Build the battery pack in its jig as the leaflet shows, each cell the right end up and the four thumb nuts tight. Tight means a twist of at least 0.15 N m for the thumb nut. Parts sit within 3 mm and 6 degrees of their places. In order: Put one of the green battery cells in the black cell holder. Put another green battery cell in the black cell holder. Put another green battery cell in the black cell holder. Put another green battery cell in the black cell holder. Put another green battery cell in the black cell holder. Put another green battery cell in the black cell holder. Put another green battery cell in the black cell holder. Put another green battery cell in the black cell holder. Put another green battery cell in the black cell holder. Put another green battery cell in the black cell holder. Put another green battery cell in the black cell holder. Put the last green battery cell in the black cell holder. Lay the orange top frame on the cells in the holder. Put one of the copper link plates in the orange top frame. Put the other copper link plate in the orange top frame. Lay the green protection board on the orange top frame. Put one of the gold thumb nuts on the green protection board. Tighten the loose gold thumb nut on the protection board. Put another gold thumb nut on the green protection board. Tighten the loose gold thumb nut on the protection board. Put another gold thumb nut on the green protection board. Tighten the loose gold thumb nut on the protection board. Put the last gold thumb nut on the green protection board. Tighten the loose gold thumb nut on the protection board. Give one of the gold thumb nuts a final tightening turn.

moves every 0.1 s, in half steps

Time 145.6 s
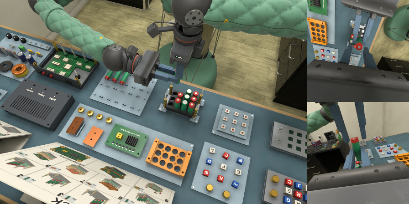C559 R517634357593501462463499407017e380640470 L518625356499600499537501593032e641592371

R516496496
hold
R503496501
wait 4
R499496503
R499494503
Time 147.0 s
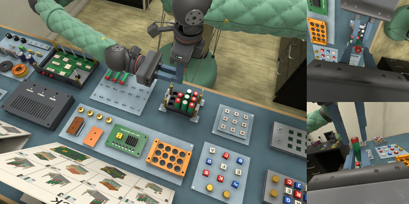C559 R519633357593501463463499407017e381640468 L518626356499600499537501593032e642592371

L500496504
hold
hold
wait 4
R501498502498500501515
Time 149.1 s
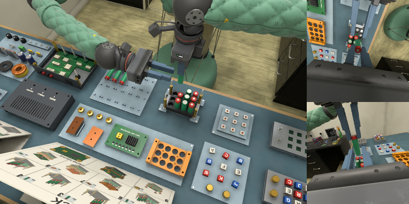C559 R510634361594505466467495406023e377638474 L519627358499600499537501593017e643592371

R469502520491484521500 L513506512
R465504521489482523500e491466505 L511508513
R467504525492482524500 L509508512e500508500
R462504525490482525500 L508508510
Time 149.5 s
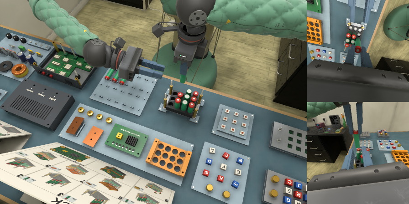C559 R503636365596518477480484403023e374630477 L521629360499600499537501593017e645595372

R460500525488480526500 L505504509
R460510525489480528500 L505516507
R462506523491480527500 L501516502
R462508525491478527500 L501520502
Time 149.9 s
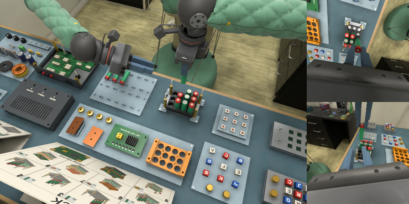C559 R495637369593534488497474404023e373622480 L522632361499600499537501593017e646595372

R462508525489478528500 L501524502
R464508524487478528500 L501526502
R462506525488478530500 L503528501
R463508522488478530500 L503530501
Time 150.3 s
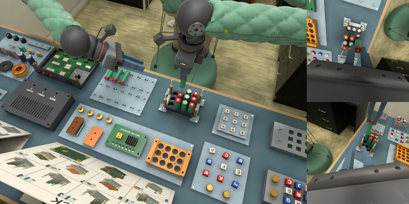C559 R487639374586552499518467407023e372616481 L522638361499600499537501593017e647598372

R465506522488478530500e507466491 L500530500
R467508521488478530500 L501532502
R469506520488478530500 L501528502
R471508519488478530500 L501526502
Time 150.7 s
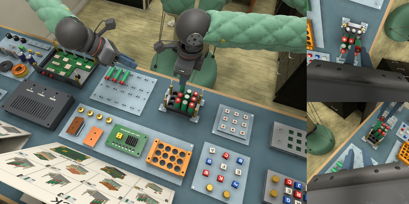C559 R479641378573569505539465415023e373608482 L522645361499600499537501593017e647601371

R474506516488478530500 L501524502
R480510514488478530500 L501522502
R485514512490478529500 L501518502
R485518512490478529500e516474479 L501512502
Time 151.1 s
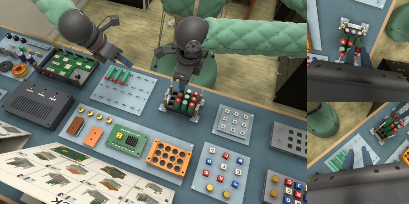C559 R475644380555583509559468426023e374602480 L522650361499600499537501593017e647604371

R485520512490478529500 L501508502
R485522512489478528500 L501504502e490502497
R486524509489480528500 L501502504
R486526509488482526500 L501500504
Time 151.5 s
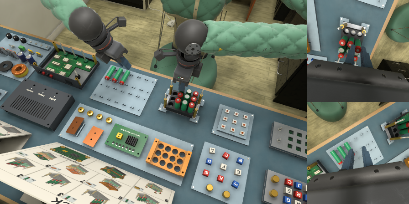C559 R472649382536593509575477438023e376597478 L522652361499600499537501593017e647604371

R488526509488480526500 L501500502
R488526509488480526500
R490526508490482525500
R492526507491484522500e513488482 L501498502
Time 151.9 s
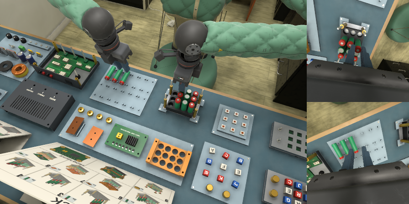C559 R469655383518598505586487451023e378594477 L522653361499600499537501593017e648604371

R491526504491484522500
R493524503491484521500
R493524505492486520500
R495520504494492513500
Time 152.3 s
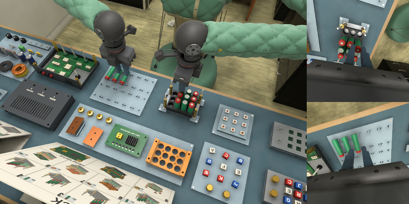C559 R468660384503600500592497462023e380592475 L522653361499600499537501593017e648604371

R499520503
R499522503
R501522504
R501520504
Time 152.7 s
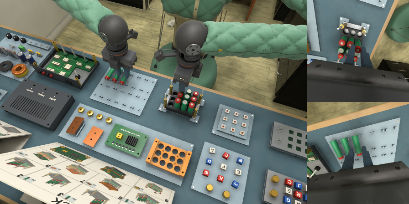C559 R468665384501600499593499463023e380594474 L522653361499600499537501593017e648604371

R501518502
R498516501
R501516502
R501512502
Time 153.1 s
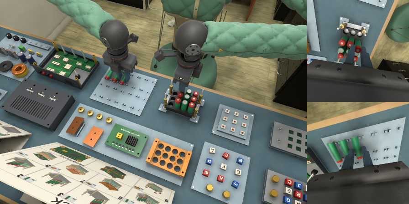C559 R468670384501600499593499463023e379596473 L522653361499600499537501593017e648604371

R501508502
hold
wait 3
R501498502
L501498504
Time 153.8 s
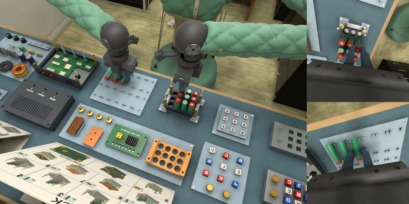C559 R468671384501600499593499463023e379597473 L522653361499600499537501593017e648604371

hold
L501500504
L501502502
L501504502
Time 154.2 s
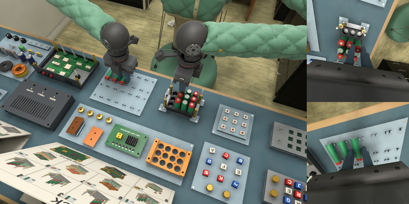C559 R468671384501600499593499463023e379597473 L522653361499600499537501593017e648604371

L499504503
L499504503
L499502503
hold
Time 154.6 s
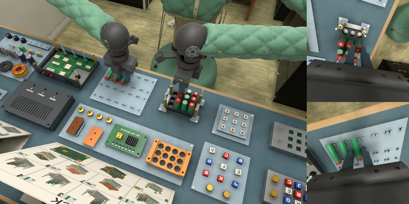C559 R468671384501600499593499463023e379597473 L522655361499600499537501593017e648605371

L501498502
hold
hold
R499498503500500500477 L499496503499500498514
L499496503499500498507
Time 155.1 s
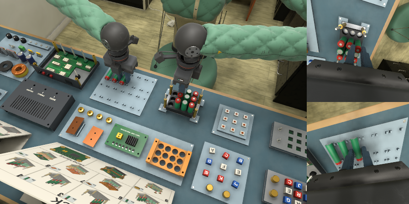C559 R468671384501600499593499463020e379597473 L522655361499600499537501593017e648605371

hold
R501496502
Re505500492
L501498502
